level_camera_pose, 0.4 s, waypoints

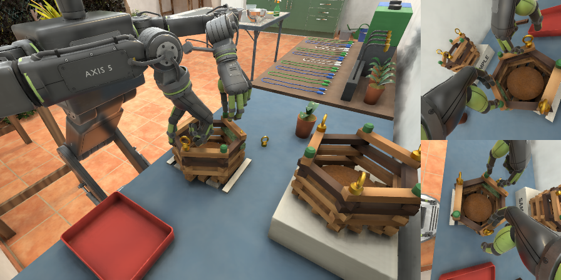R -70 331 424, -32 94 -15, 85 35 39, 50, tips 15 14 124, 24 79 125, 6 79 125, -10 40 66, -21 39 60. L 45 335 552, -1 100 0, -37 0 93, 34, tips 15 -23 124, 24 -71 125, 6 -71 125, -10 -40 66, -21 -39 59. Base. Camera 482, -2 62 78, 100 3 0
R482583356468594485585535539050t500500500i500500500m500500500r500500500l500500500 L511584388499600500463500593034t500500500i500500500m500500500r500500500l500500500 B500500500

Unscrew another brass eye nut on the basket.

R482583356470594516581534453040t500505500i500495500m500495500r500500499l501500500 L511585388499600500463500593033t501499500
